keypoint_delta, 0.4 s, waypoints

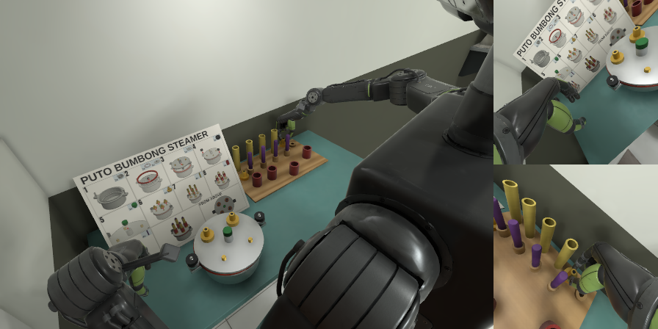R 126 583 907, -11 98 -16, -83 0 56, 4, tips 15 33 124, 16 60 125, 7 45 62, -10 42 56, -22 42 51. L -245 497 261, 0 100 0, 35 0 -94, 41, tips 15 -19 124, 23 -75 125, 6 -75 125, -10 -40 66, -22 -39 60. Base. Camera 1470, -4 62 78, 100 6 0

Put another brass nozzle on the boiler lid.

R500486500496500503504500497t501510497i502492498m500500500r500500500l501498502 L500501500501499495498499503t500500500i500501500m500500500r500500499l500501500 B500501500
